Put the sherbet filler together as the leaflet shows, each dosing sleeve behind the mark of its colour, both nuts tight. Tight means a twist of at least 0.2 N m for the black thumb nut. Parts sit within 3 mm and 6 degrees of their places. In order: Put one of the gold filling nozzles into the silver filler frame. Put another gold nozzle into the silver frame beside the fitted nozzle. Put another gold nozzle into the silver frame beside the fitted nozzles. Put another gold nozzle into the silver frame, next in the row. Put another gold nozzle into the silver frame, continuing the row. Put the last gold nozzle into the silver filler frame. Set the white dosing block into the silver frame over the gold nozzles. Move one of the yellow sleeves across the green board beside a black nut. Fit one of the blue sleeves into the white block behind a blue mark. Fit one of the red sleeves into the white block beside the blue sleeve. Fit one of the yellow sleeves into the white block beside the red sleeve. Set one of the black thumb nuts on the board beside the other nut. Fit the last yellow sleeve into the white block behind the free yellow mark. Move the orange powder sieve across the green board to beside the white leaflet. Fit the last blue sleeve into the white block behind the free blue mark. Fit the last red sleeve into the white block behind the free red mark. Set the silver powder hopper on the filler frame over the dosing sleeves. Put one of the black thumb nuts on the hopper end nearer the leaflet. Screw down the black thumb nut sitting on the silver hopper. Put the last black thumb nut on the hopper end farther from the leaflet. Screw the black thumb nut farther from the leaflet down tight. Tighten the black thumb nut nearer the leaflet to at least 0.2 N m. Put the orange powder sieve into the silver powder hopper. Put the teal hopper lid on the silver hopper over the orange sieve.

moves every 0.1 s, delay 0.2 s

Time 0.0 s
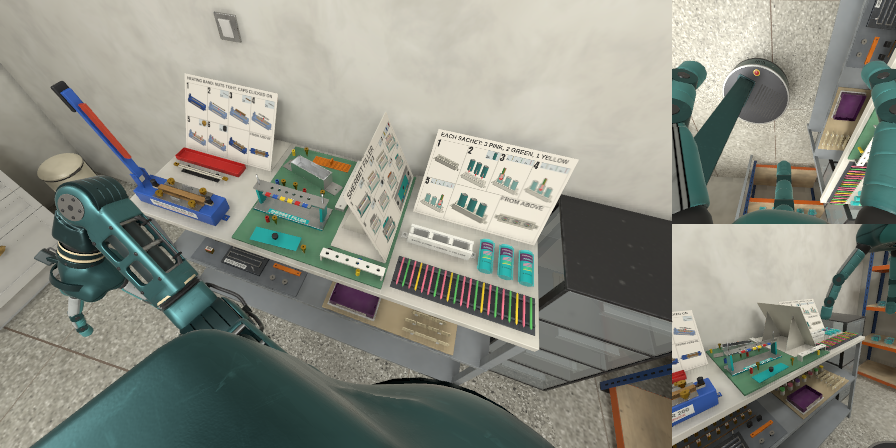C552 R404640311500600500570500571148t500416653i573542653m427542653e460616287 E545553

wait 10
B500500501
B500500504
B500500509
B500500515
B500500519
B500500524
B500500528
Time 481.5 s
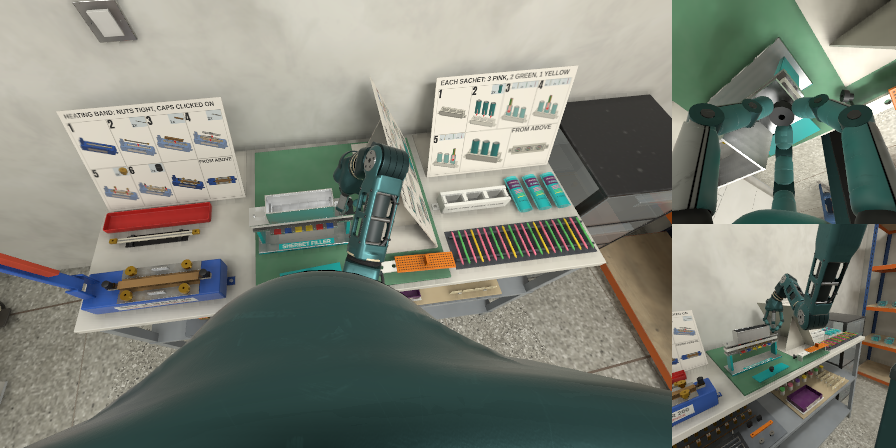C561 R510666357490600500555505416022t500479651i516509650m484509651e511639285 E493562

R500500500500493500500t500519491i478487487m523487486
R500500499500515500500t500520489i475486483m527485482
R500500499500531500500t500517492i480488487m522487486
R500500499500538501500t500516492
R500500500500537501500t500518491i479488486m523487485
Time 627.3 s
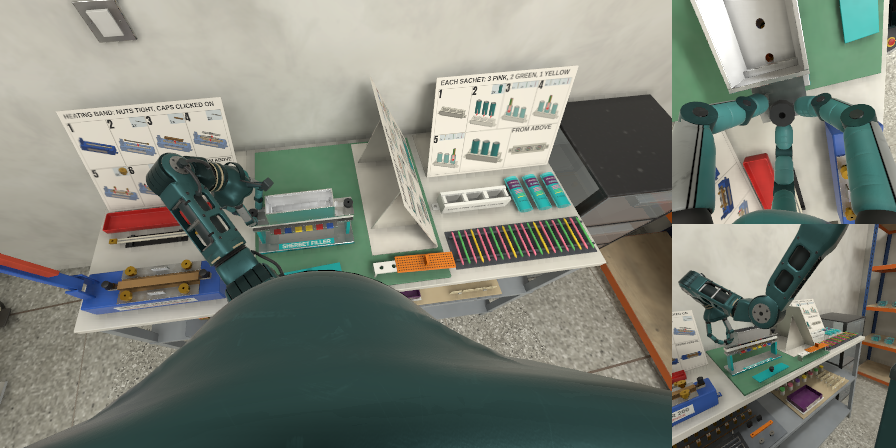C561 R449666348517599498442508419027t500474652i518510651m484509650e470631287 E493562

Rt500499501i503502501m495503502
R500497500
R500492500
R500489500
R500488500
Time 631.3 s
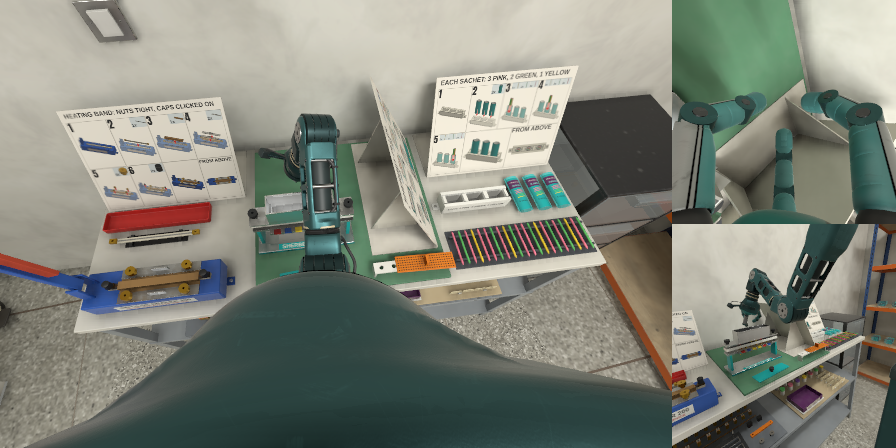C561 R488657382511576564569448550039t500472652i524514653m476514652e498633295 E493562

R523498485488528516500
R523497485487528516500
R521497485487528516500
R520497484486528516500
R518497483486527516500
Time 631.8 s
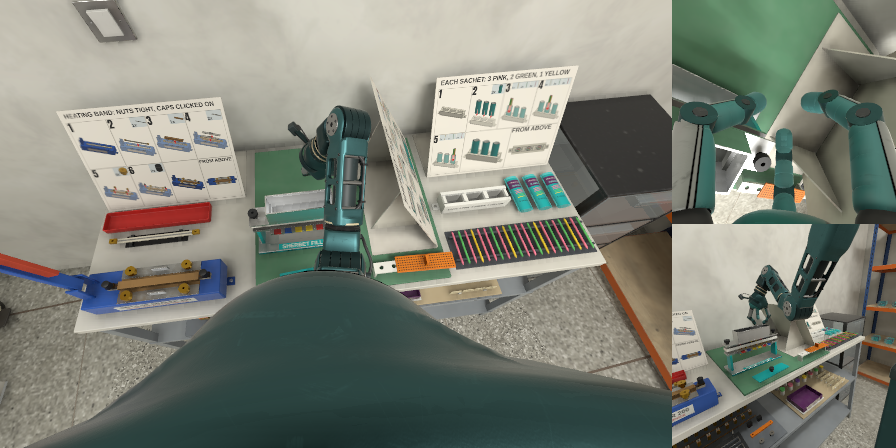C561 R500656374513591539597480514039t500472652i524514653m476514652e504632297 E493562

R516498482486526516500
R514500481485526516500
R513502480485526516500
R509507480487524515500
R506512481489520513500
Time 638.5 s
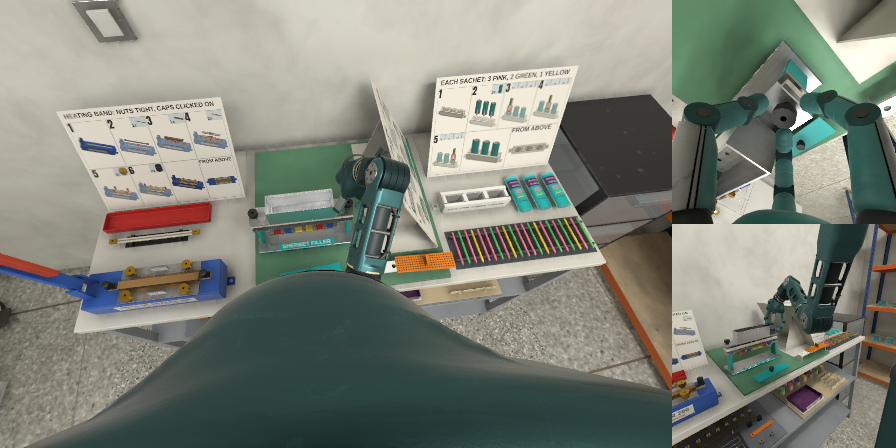C561 R510666357484598508537513408036t500474653i523513653m477513653e510641279 E493562

R500500501500473500500
R500500501500472500500
R500500501500474501500t500503500i497498500m503498500
R500500501500483501500t500506500i495497500m505497500
hold
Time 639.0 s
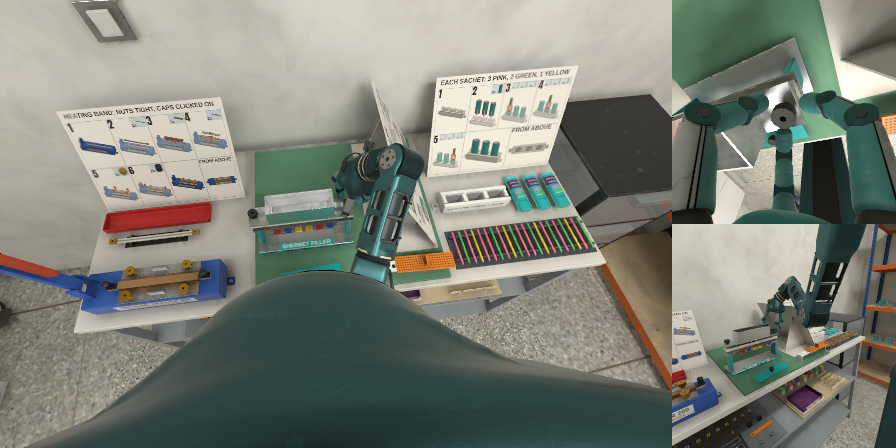C561 R510667357483599501572513432035t500474653i522513653m477513653e514637286 E493562

Rt500506500i495497500m505497500
Rt500505500i495497500m505497500
Rt500505500i495497500m505497500
Rt500506498i493496497m507496497
Rt500516491i479488487m520488487
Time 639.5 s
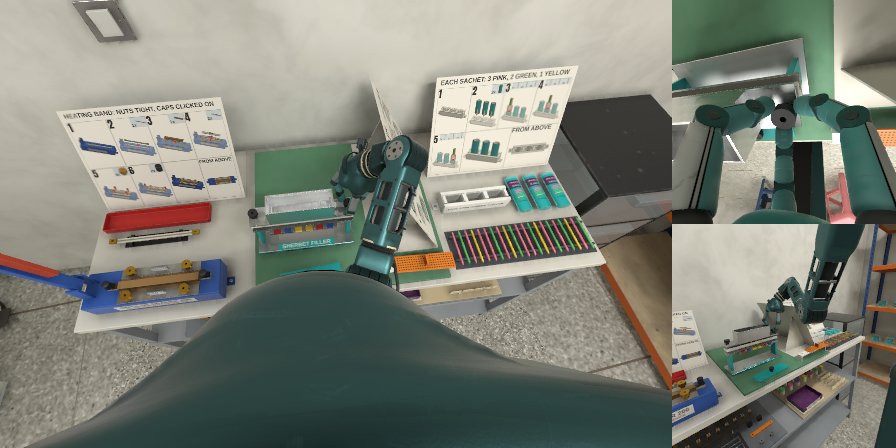C561 R510667357482598499581514444022t500481653i517510653m483510653e515636290 E493562

Rt500526483i468482474m532482475
Rt500529481i465480470m535480471
R501499500i466480471m534481472
R501498500500501500500t500525485i468482475m531482476
R501498500500506500500t500520488i473484481m526485482
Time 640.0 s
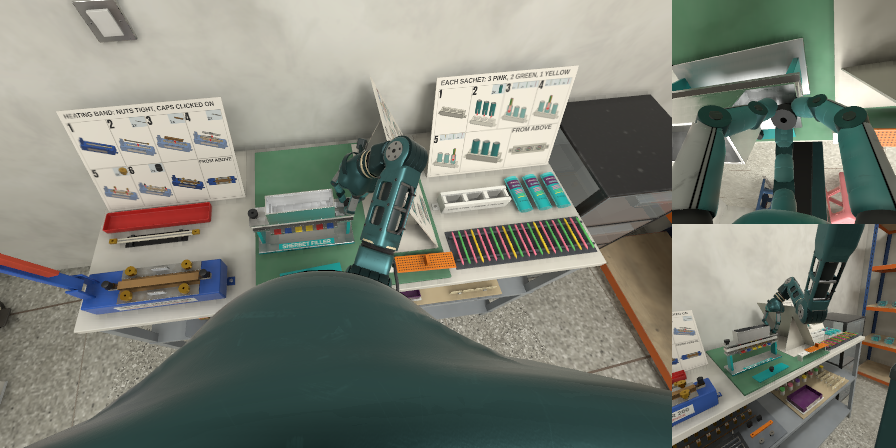C561 R510667357482598498581514443017t500484652i515509652m485509652e515636289 E493562

R502498499500513500500t500523487i470483478m529483479
R502498499500516500500t500526484i467481474m532482475
R502498499500517500500t500528482i466480472m533481473
R502498499500517500500
R502498499500517500500t500527483
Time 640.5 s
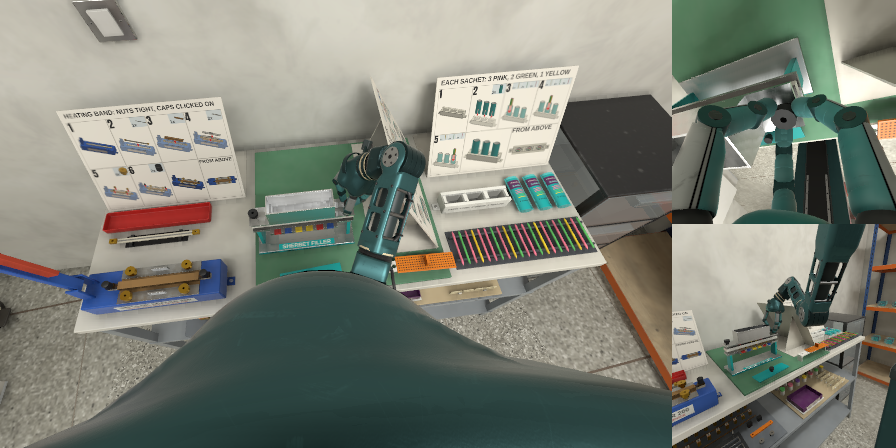C561 R510667357483598501571513431017t500484652i515509652m485509652e514637286 E493562

R502498499500513500500
R502498499500509500500
R502498499500507500500
R502498499500506500500
R502498499501506501500
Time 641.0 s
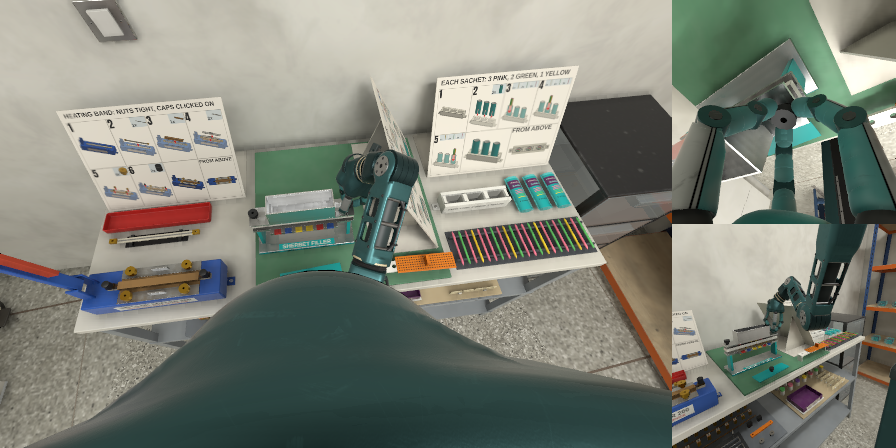C561 R510667357484599505554513417017t500484652i515509652m485509652e512640282 E493562

R502498499501507501500
R502498499500511500500
R501498499500514500500
R501498499500511500500
hold
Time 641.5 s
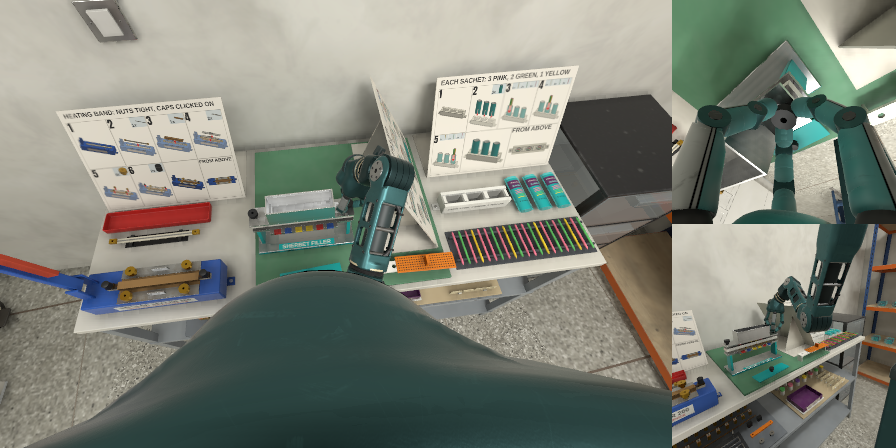C561 R510667357484598507542513410017t500484652i515508652m485509652e511641280 E493562

hold
Rt500521488i473484481m526485482
Rt500507497i490494495m510494495
Rt500499500i501500500m499500500
Rt500499500
Rt500499500i501501500m499501500
Rt500499499i502501499m499501499
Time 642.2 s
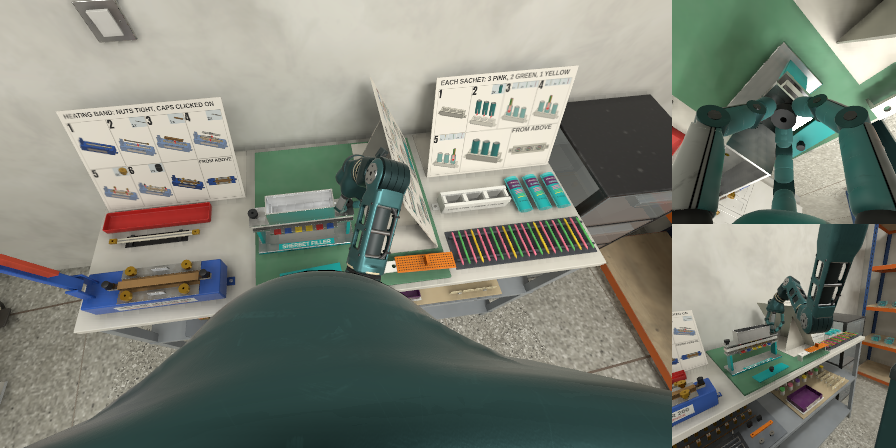C561 R510667357485598508536513408020t500482652i516509652m484509652e510641279 E493562

Rt500495499i505503499m496502499
Rt500493499i505503500m495503499
Rt500494500m496503500
Rt500498501
R500500500500498500500
R500500500500489500500
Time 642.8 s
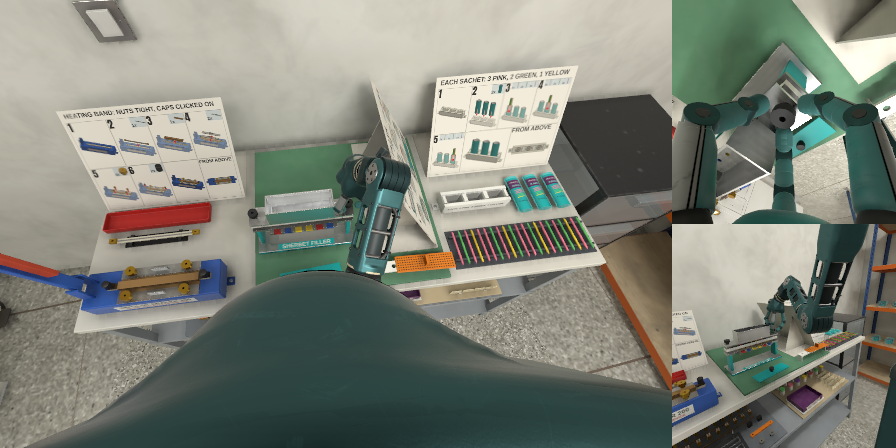C561 R511666357485598509536514408033t500474652i521512652m478513652e510641279 E493562

R500500500500479500500
R500500501500473500500
R501500501500472500500
R501500501500472500500
R500500500500474500500t500503500i498499500m501499501
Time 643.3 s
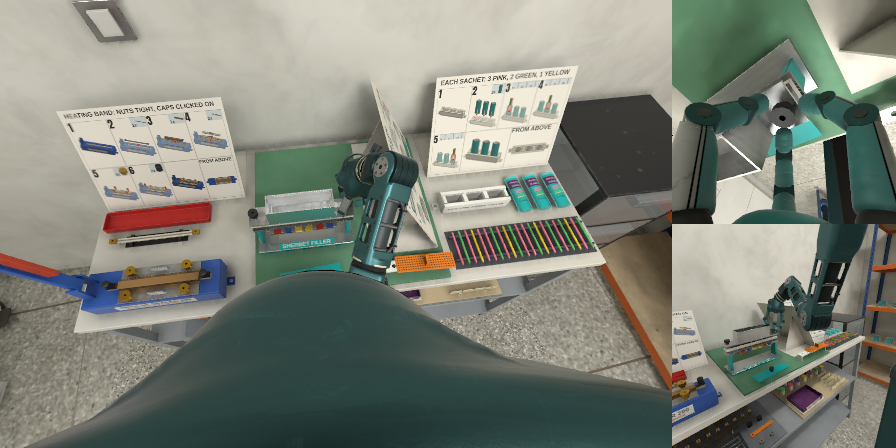C561 R510666357483598505557513419034t500475653i522512652m478513652e512639283 E493562

R499499500500483501500t500506500i496498500m503498501
hold
Rt500506500i496498500m505497500
Rt500506500i496498500m505497500
Rt500501499i496498500m505497499
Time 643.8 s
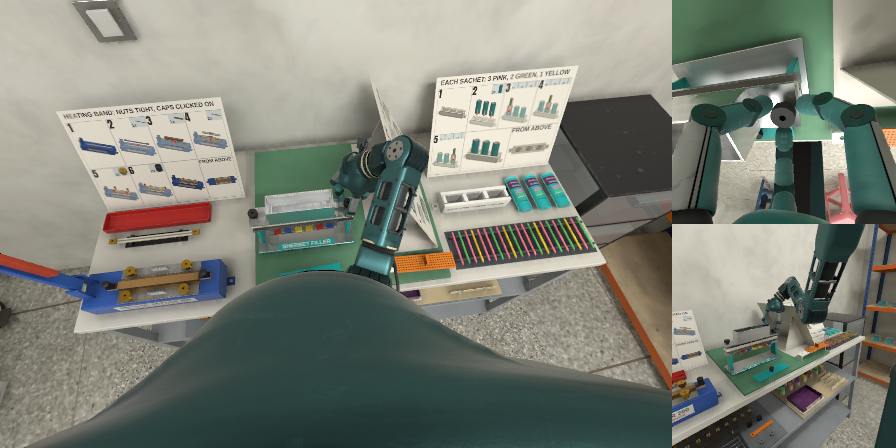C561 R510666357482598499582514444027t500479653i519511652m479512653e515636289 E493562

Rt500500499i499500500m505497500
Rt500503498i499499499m502499499
Rt500515494i486492492m514492492
Rt500524489i475485484m524486484
Rt500525487i472484481m527484481
R501500499500501500500t500528484i469482477m531482476
